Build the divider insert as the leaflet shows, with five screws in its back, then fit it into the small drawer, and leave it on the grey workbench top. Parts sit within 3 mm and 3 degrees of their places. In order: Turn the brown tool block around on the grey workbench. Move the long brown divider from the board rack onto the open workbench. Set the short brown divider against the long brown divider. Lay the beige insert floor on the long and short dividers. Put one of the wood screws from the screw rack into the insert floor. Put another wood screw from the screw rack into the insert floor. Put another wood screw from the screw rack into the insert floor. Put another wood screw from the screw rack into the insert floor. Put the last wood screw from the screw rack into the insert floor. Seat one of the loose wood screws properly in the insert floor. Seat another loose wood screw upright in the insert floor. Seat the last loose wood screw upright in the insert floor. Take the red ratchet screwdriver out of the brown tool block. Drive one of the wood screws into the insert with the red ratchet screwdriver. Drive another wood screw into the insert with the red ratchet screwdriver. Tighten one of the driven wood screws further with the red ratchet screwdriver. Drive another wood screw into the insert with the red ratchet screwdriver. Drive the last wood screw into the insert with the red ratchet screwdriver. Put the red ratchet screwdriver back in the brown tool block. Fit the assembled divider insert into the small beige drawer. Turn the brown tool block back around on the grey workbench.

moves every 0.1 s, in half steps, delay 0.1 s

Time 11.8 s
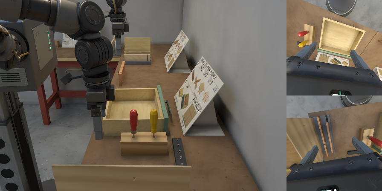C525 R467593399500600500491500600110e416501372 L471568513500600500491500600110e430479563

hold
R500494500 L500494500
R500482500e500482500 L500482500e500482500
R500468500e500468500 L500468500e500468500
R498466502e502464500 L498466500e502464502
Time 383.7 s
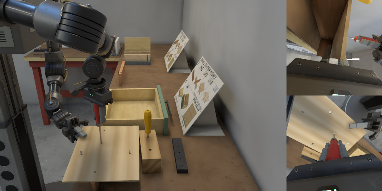C525 R456618448500600500424500565027e462523394 L439644456567500426500400500022e380604556

hold
hold
R500504500500456500500
R500508500502422500500
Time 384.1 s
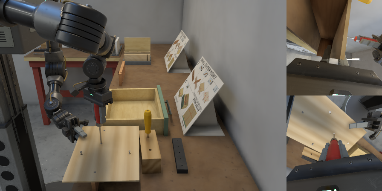C525 R456618448500600499424501565027e463523394 L439644456567500426500400500022e380604556

R500508500502432500500
hold
hold
R502508500500498500500
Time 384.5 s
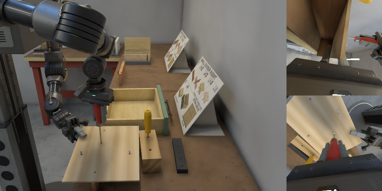C525 R456618448500600500405500532027e462523394 L439644455567500426500400500022e380604556

hold
hold
R500510500502454498500
R500510500502406498500e500500502
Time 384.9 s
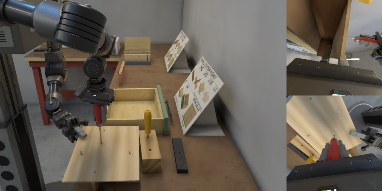C525 R456618449500600500405500532027e462523394 L439644456567500426500400500022e380604556

R500510498502378498500e501496506
R500510498500376500500e503496506
R500510498500376500500e503498506
R502512498500374500500e503500508
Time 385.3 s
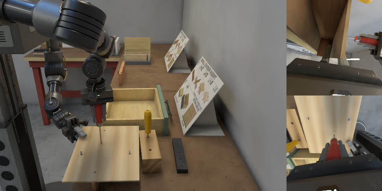C525 R456618449499600500412500452027e463521395 L438644456567500426500400500022e380604556

R502514498500378498500e503502506
R502516498500376498500e503504508
R502516498502374498500e501504506
R504516497502388500500e501502506
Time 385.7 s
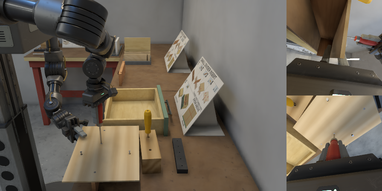C525 R456618448499600499477499403027e464519396 L438644456567500426500400500022e380604556

R504514497502450500500
R504514499502516500500
R502516500502558498500
R502516500500568498500
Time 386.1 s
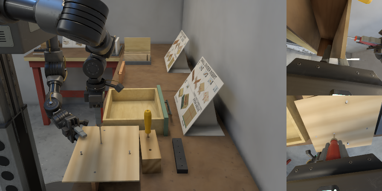C525 R456618448499600500505500400027e464519396 L439644456567500426500400500022e380604556

R502516500500570498500
R502516500502572498500
R504516499502574498500
R504516499502574500500e496514499
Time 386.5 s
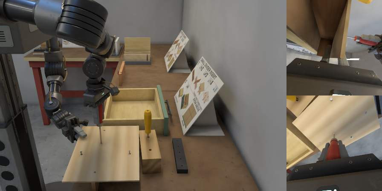C525 R456618448499600499461499408027e463520395 L438644456567500426500400500022e380604556

R504516499502574500500e495514497
R504514499502574498500e495514497
R502514500502574498500e496514499
R502514500502576498500e495516497
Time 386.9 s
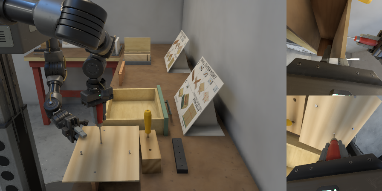C525 R456618448499600500424499435027e463521395 L438644456567500426500400500022e380604556

R502514500502576498500
R504514499502570500500
R504514499502546500500
R504514499502522500500
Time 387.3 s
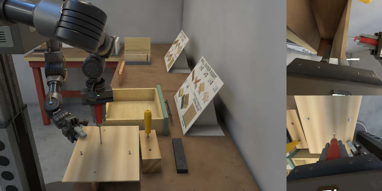C525 R456618448500600500403500478027e463522394 L438644456567500426500400500022e380604556

R502514500
hold
hold
L502502500500500500478
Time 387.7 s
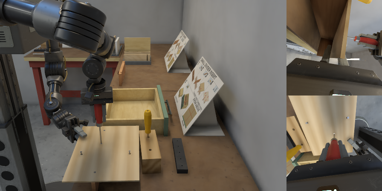C525 R456618448500600500401500486027e462522394 L438644456567500426500400500022e380604556

hold
hold
hold
hold
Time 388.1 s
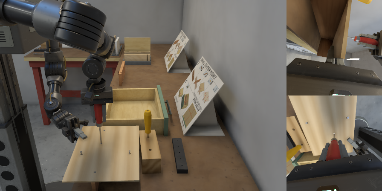C525 R456618448500600500401500486027e462522394 L438644456567500426500400500005e380604556

hold
R502514500502528498500
R504514499502576498500
R504514499502588500500
R504516499502558500500
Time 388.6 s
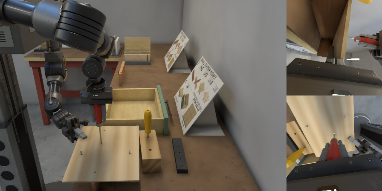C525 R456617448500600500400500505028e462523394 L438644456567500426500400500005e380604556

hold
hold
hold
L502500500500500500517
hold
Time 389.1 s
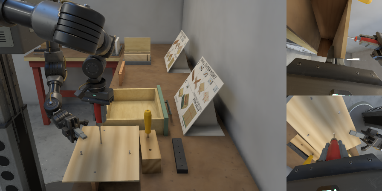C525 R456617448500600500405500530027e462523393 L438644456567500426500400500005e380604556

hold
hold
hold
hold
R502516500500476500500e503502504 L504502497
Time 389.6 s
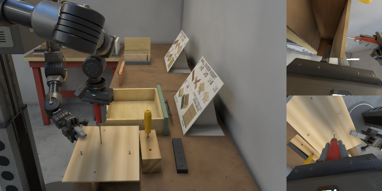C525 R456617448500600500405500530027e462523393 L438644456567500426500400500022e380604556

R500514498500432500500e503498506
R500514498500394500500e503498506
R500512498500382500500
R500510498500378500500
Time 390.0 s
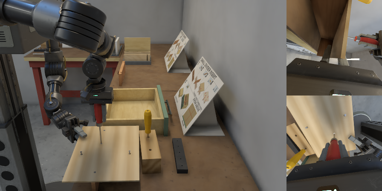C525 R456618448500600500400500492027e462522394 L439644456567500426500400500022e380604556

R500512498500378498500
R500514498500380498500e503502506
R501514496500378498500e503498508
R501514496500402500500
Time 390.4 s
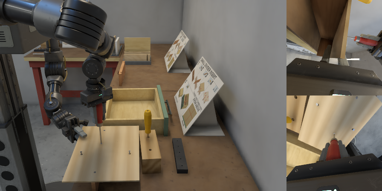C525 R456618448500600500438500421027e463521395 L438644456567500426500400500022e380604556

R502514498500448500500
hold
hold
hold
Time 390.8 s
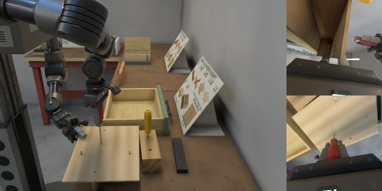C525 R456618448499600500478500402027e463520395 L439644456567500426500400500022e380604556

hold
hold
L504502499
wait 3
R502516498500522500500
R504518499502544500500
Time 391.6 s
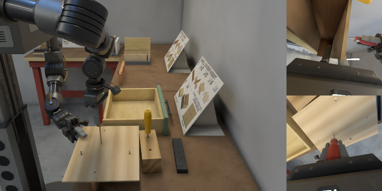C525 R456618448499600500477500403027e463520395 L439644456567500426500400500022e381604556

R504518499502556500500
R504518499502560500500 L504502497
R502518500502560498500
R502518500502560498500
